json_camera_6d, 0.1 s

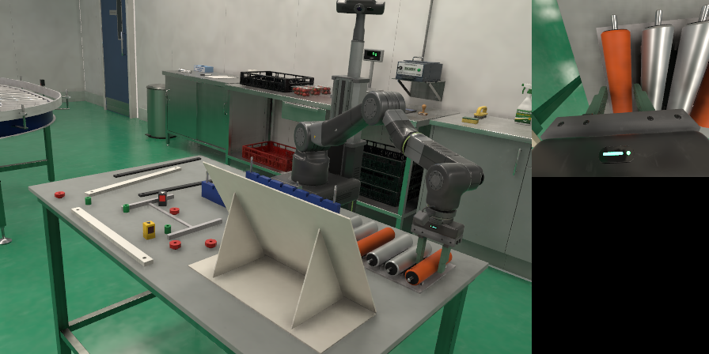R 415 218 1133, -6 95 31, -71 -26 66, 47. Base. Camera 569, 6 -95 -31
{"arm": {"position": [0.415, 0.218, 1.133], "rotation": [-0.706, 0.179, -0.686, -0.706, -0.258, 0.659], "gripper": 0.047}, "base": [0.000, 0.000, 0.000]}

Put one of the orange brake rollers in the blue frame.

{"arm": {"position": [0.414, 0.223, 1.136], "rotation": [-0.706, 0.179, -0.686, -0.706, -0.258, 0.659], "gripper": 0.047}, "base": [0.000, 0.000, 0.000]}
